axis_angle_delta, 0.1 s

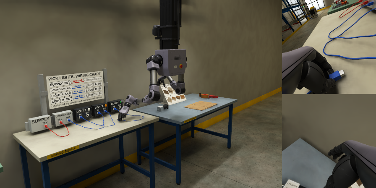R 385 -271 245, 0 0 -100, 100 0 0, 96, tips 15 -12 123, 26 105 124, 5 106 125, -16 106 122, -40 102 103. L 236 490 21, 24 11 -97, 43 -90 0, 8, tips 15 -35 124, 22 -60 125, 5 -56 125, -11 -41 61, -27 -37 55. Base. Camera -1462 1745 677, 73 -66 -19, -68 -74 -3

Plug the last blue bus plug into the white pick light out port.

right position: 0.0 0.0 0.0; thumb: 0.0 0.0 0.0; index: 0.0 0.0 0.0; ring: 0.0 0.0 0.0
left position: -0.7 0.4 2.7; rotation: 0.00 0.00 -1.00 1.0; gripper: 0.0; thumb: 0.5 -3.5 -1.8; index: -0.2 2.1 -0.9; middle: 0.0 1.8 -1.0; ring: 0.0 0.0 -0.2; little: 0.0 0.0 -0.1
base: 0.0 0.0 0.0
